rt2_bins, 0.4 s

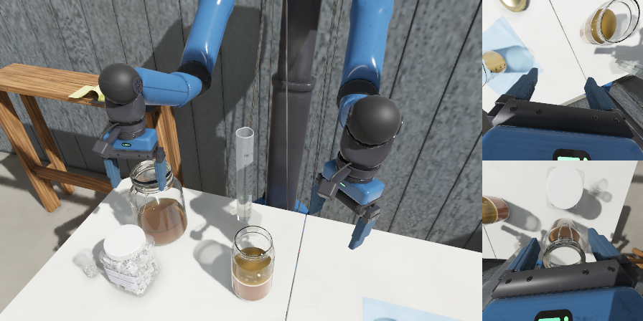R 680 -216 233, 11 2 -99, 22 -98 1, 94. L 678 209 237, 7 -7 -100, -63 -78 1, 91. Camera 1124 156 710, -75 -23 -62, -29 96 0

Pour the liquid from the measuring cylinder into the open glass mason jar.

0 128 128 128 128 128 128 0 110 100 112 93 107 92 38
